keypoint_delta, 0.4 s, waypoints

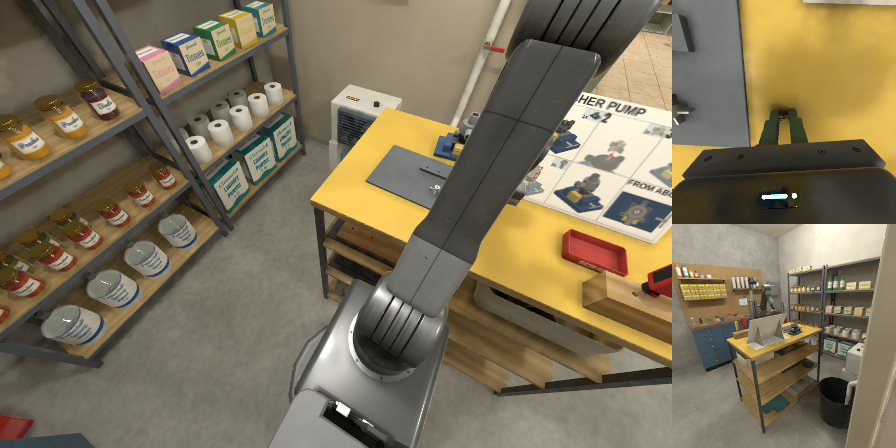R 428 599 474, -1 100 0, 92 0 -39, 14. Base. Head 29 54. Camera 1518, 0 81 58, 100 0 0

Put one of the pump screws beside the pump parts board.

R500501500488501506513501495 B500500500 E499499
